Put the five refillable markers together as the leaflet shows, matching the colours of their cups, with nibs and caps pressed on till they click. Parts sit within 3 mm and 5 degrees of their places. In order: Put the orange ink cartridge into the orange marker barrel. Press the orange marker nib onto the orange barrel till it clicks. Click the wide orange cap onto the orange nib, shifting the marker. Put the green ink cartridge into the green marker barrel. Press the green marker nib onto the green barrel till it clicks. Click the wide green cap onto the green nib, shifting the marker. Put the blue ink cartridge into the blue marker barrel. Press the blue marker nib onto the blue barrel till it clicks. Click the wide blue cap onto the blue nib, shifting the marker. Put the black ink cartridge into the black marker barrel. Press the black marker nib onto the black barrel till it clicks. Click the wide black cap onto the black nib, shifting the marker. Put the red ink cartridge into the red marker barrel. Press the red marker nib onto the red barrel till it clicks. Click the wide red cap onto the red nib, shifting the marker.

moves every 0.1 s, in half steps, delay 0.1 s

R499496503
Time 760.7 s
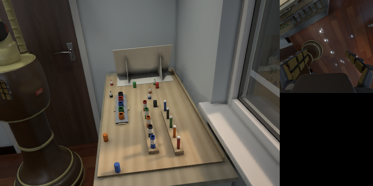C530 R338612434500600500466500406132e312468501

B502499502
B506495506
B511490511
B518485517
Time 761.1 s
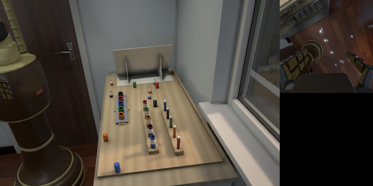C530 R341612433500600500468500405132e313468500

B524480522
B529475527
B533472532
B538469536
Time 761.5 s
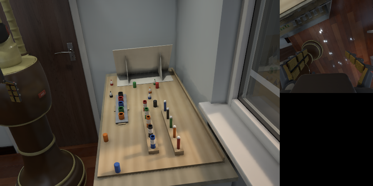C530 R359613423500600500475500403132e327468488

B541467538
B544465540
B545464542
B545463543
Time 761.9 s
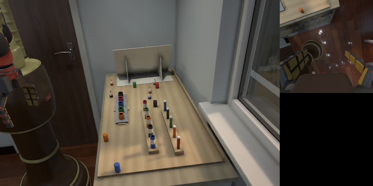C530 R383612415500600500485500401132e341468478

B545463542
B544464541
B542466539
B538469536
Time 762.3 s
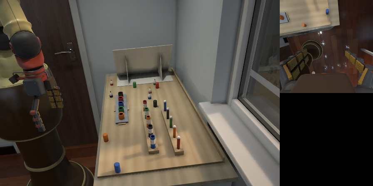C530 R412613408500600500497500400132e363468465

B534472532
B530475528
B525479523
B519484518
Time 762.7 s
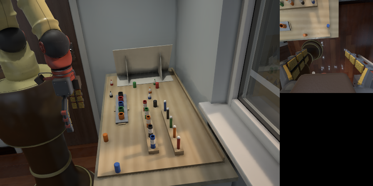C530 R434612405500600500506500400132e381468457

B513489513
B507495507
hold
hold
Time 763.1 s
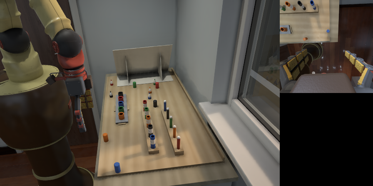C530 R442612404500600500509500400132e388468455

hold
hold
hold
hold
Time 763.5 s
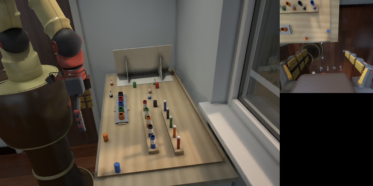C530 R441612404500600500509500400132e389468454

hold
hold
R496498502
R498506502e506514496
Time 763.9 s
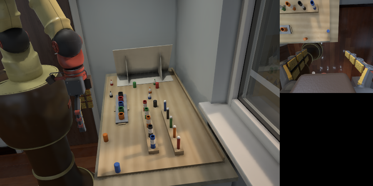C530 R441612404500600500509500400132e389468455

R498522502e504528496
R498538502e506542496
R498548502e508550494
R498546502e506550494
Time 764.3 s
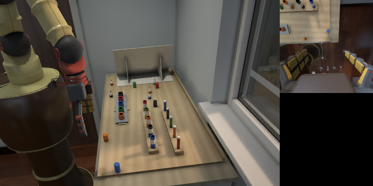C530 R442619404500600500509500400132e389473454

R498544502e506548496
R498538502e504544498
R496538502e504544498
R498536502e502544498
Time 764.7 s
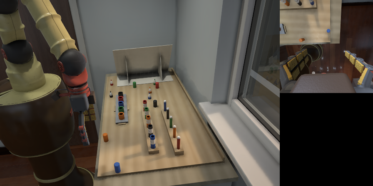C530 R442629404500600500509500400132e390482454

R498538502e504546498
R498534502e502544500
R498522502e498536502
R498506502
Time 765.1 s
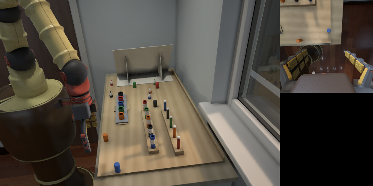C530 R441637404500600500509500400132e390491454

hold
hold
hold
hold
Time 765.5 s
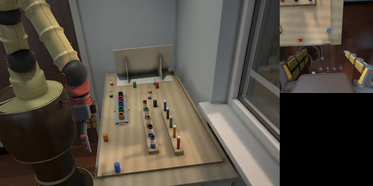C530 R441637404500600500509500400132e389493455

R506498504500500500460
R514498509500500500460
R525498515500500500460
R535498519
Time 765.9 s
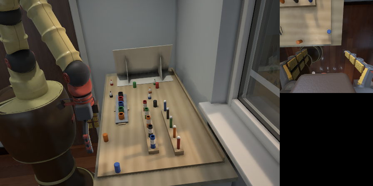C530 R445637406500600500509500400129e391494455

R547498524500500500460
R557498528500500500460
R567496533500500498460
R571496535500500498460
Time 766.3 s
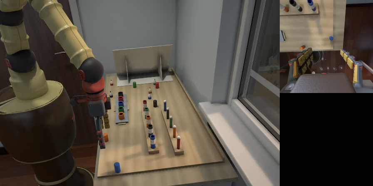C530 R455638410500600500509500400100e395495456

R573496535500500498460
R571498535500500498460
R567498533500500498460
R561498530500500498468
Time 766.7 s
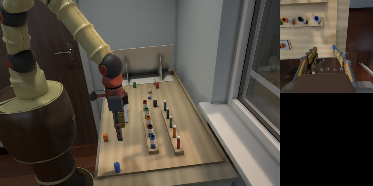C530 R470638417500600500509500400064e403498458

R553498528
R543498524
R529496515
R518496511
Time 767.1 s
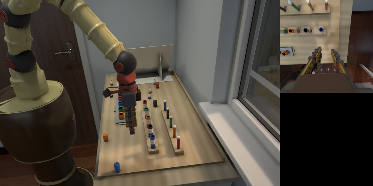C530 R481638422500600500509500400036e410501460

hold
R500498504
hold
hold
hold
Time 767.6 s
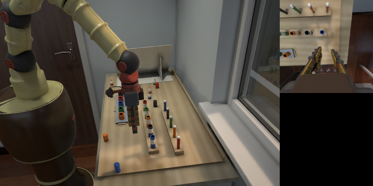C530 R483638423501600500509500400036e411502460

hold
R496494504
hold
R496494502
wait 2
R506498506
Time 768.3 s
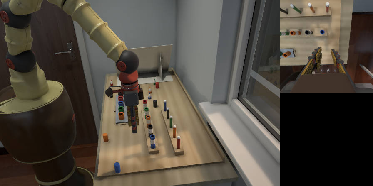C530 R483638423501600500509500400036e411502460

R514500511
R527504515
R539506519
R553510524
